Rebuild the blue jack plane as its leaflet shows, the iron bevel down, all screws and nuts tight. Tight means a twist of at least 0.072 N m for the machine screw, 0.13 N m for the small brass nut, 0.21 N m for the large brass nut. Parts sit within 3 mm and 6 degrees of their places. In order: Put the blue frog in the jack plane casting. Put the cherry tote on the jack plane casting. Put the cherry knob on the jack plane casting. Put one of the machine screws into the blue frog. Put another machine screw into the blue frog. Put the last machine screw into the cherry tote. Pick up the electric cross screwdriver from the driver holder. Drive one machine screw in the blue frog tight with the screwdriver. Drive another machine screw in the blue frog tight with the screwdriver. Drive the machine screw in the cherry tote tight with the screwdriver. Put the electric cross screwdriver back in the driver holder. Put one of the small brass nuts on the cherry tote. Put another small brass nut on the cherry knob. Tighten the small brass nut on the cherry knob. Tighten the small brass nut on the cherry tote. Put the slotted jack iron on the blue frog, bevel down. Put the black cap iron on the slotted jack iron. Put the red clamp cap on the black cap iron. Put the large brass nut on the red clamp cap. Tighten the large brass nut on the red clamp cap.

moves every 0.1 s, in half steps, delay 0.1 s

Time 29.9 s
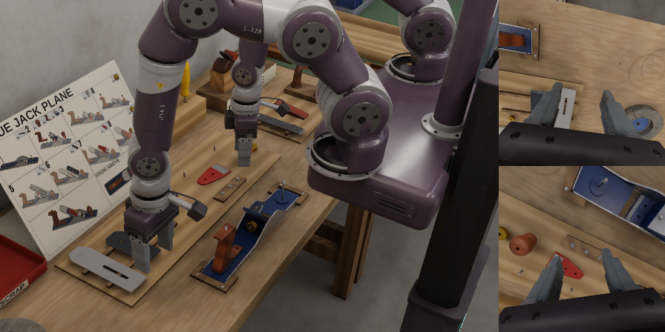C536 R506722563499600498508498400058e526598561 L467708457500600500450500413058e487584460

R513520603504542500500
R510522582503532501500
R506520554503522501500
R505514529502512499500
R502506512
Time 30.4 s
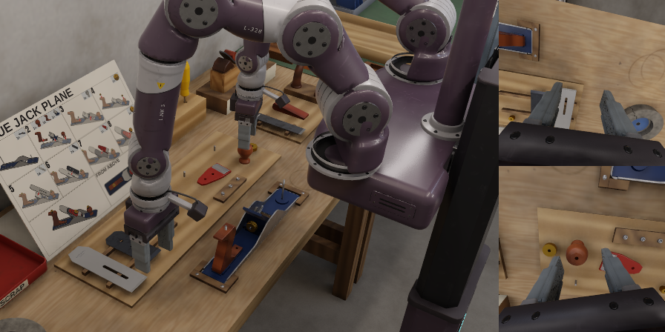C536 R509728586500600499475499403058e528603578 L467708458500600500450500413058e486584460

hold
hold
R503498501501500502500
hold
hold
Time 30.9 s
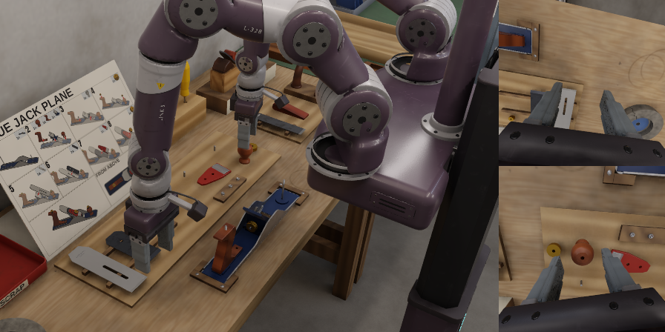C536 R509728588500600500474500403058e528604579 L467708457500600500450500413058e487584460

R498512501
R497528502
R498538501
R500542500
R502538499
